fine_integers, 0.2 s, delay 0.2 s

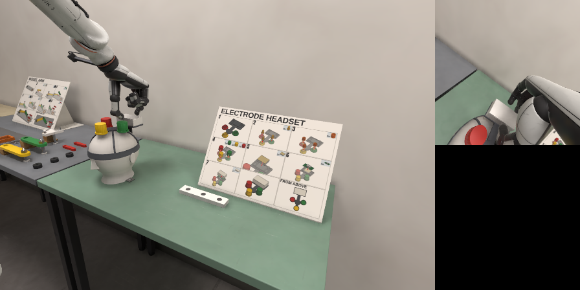R 712 159 981, 1 -1 -100, 100 1 1, 35, tips 21 28 162, 22 106 165, 9 61 104, -14 58 90, -30 56 83. Base. Camera 81 -528 1210, 84 42 -36, 46 -89 4
71240,15944,98054,22003,22173,-37,3505,2095,2756,16243,2189,10636,16496,852,6145,10428,-1430,5782,8956,-3009,5607,8322,0,0,0

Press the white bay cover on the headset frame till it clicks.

65208,14701,104005,22012,22186,-75,5005,2251,1732,17591,2095,11753,17822,870,6173,10493,-1426,5763,9384,-3022,5563,8432,7,18,4
